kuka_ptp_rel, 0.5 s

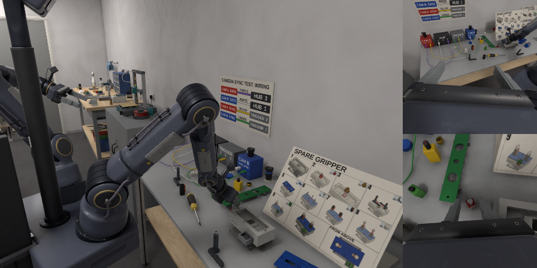R joints 30 36 11 119 21 -21 131, 511 -319 923, 64 -4 -77, -7 -100 0, 41. L joints 25 -31 -29 113 38 86 77, 250 341 1284, 69 -58 -43, -66 -75 -5, 110. Torso joints 590. Base. Camera -253 -835 1497, 71 63 -30, 67 -75 0

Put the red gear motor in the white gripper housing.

R: PTP_REL {A1 1.08, A2 3.32, A3 0.63, A4 -1.78, A5 -1.40, A6 -1.41, A7 0.16}
R: GRIP(29.4)
